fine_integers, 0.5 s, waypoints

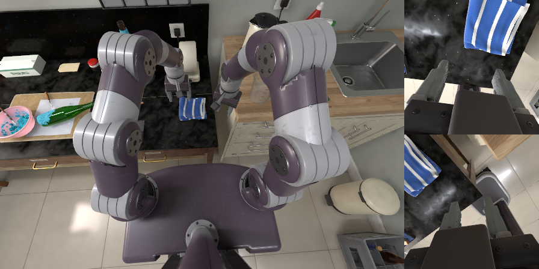R 401 -127 205, 1 1 -100, -50 -87 -1, 40. L 497 66 181, 0 0 -100, -3 -100 0, 76. Camera 4 -4 818, 42 -3 -91, -7 -100 0
40141,-12711,20544,-30283,8051,-161,4036,49735,6639,18141,31387,-480,-43,7600

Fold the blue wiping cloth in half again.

done
